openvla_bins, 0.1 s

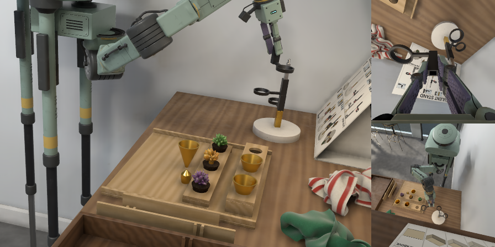R 270 -227 1384, 30 83 46, -24 -40 88, 18. Base. Camera 619, 9 -92 -39

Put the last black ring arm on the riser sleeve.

140 122 139 128 139 132 20 128 128 128
